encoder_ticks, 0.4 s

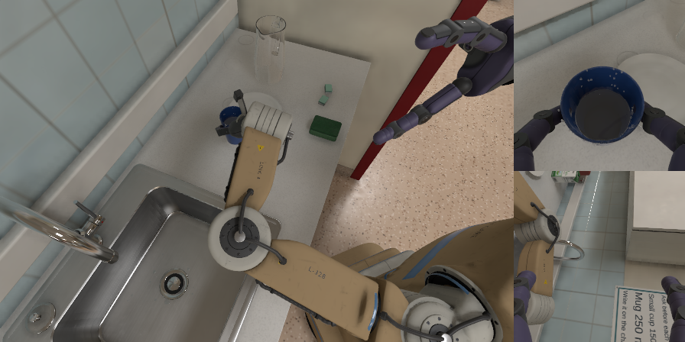R joints 131 -10 -65 70 -33 13 119, 261 274 1428, 0 99 -16, 0 16 99, 126, tips 0 -74 146, 0 74 147. L joints 106 49 -91 91 -68 -28 -134, 607 383 1054, 74 13 -66, 17 -99 0, 63, tips 0 43 146, 0 -37 146. Torso joints 469. Camera 125 495 1636, 46 -17 -87, -37 -93 -1
3537,1933,1309,2840,1675,2193,3403,126,0,-74,146,0,74,147,3251,2604,1016,3087,1280,1728,520,63,0,43,146,0,-37,146,469

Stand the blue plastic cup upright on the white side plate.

3537,1933,1309,2840,1676,2193,3403,126,0,-74,146,0,74,147,3232,2495,1010,2943,1351,1758,434,48,0,28,144,0,-16,142,469
